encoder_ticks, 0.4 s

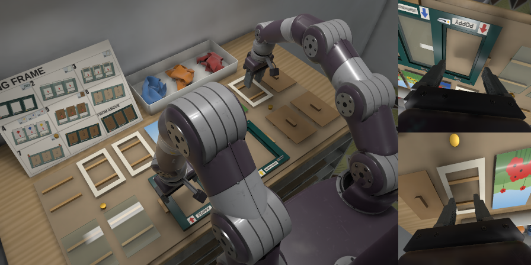R joints 13 49 13 63 2 49 -15, 597 -306 66, 13 0 -99, -1 100 0, 42. L joints 2 11 17 130 40 14 -38, 370 164 81, 18 -15 -97, -3 99 -16, 86. Torso joints 655. Base. Camera -20 348 849, 53 -35 -78, -57 -82 -2
2197,2600,2191,2761,2075,2604,1873,42,2072,2176,2242,3531,2506,2212,1615,86,655,0,0,2048

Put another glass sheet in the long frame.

2197,2600,2191,2761,2075,2604,1873,42,2188,2297,2112,3520,2034,2270,1940,86,655,0,0,2048
